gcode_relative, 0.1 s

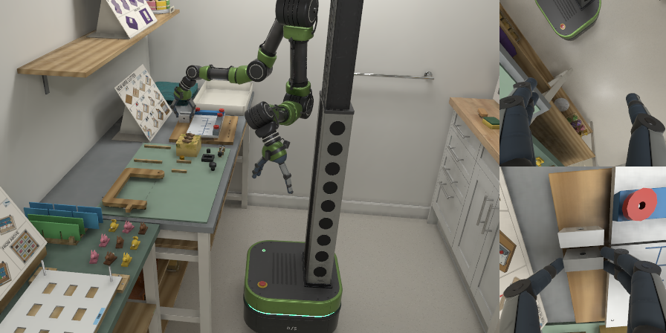R 599 -369 61, -3 1 -100, -100 -2 3, 52, tips 0 -34 144, 12 34 147, -12 36 146. L 137 487 168, 0 -6 -100, -78 62 -4, 126, tips 0 75 145, 12 -74 147, -12 -74 147. Base. Camera 165 1896 949, 3 -89 -46, -100 -5 3

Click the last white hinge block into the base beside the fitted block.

T1 G91 G1 X0.0 Y0.0 Z0.0 A0.0 B0.0 C0.0 S56.8
T1 M100 (thumb) 0.0 -1.4 0.1
T1 M100 (index) 0.0 1.5 0.0
T1 M100 (middle) 0.0 1.6 0.0
